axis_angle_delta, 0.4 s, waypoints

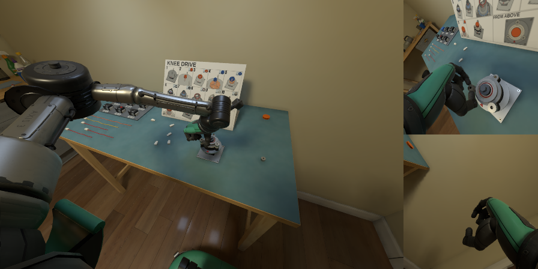R 453 -438 132, 62 -34 -71, 79 23 58, 15, tips 17 26 107, 17 68 108, 6 43 74, -10 40 66, -21 39 60. L 469 189 67, -1 0 -100, -44 -90 0, 7, tips 16 -31 107, 18 -62 107, 6 -45 63, -10 -43 56, -22 -42 51. Base. Head 22 36. Camera 137 32 449, 67 30 -68, 37 -93 -5

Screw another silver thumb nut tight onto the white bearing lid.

right position: 0.0 0.1 0.0; gripper: 1.4; thumb: 0.0 0.0 0.0; index: 0.0 -0.1 0.0; middle: 0.0 0.0 -0.1; ring: 0.0 0.0 0.0; little: 0.0 0.0 0.0
left position: 0.1 0.1 0.1; rotation: 0.32 0.12 -0.94 2.2; gripper: 0.0; thumb: 0.3 -2.0 -1.1; index: 0.3 1.7 -0.9; middle: 0.0 0.2 0.7; ring: 0.0 0.3 0.6; little: 0.1 0.2 0.5
